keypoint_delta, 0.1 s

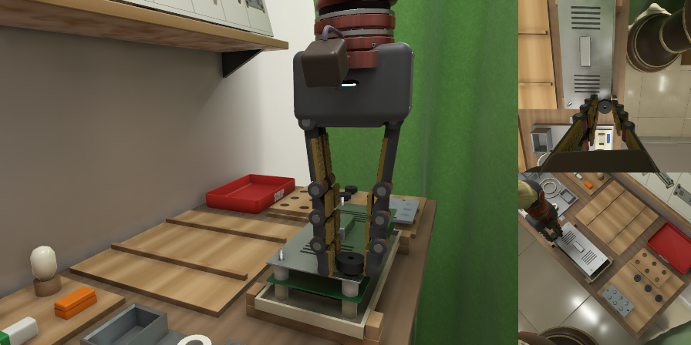R 81 150 319, 1 100 0, 91 -1 -41, 26. Camera 1056, -1 22 97, 100 3 0

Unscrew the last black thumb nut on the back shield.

R501500500499499483497499517
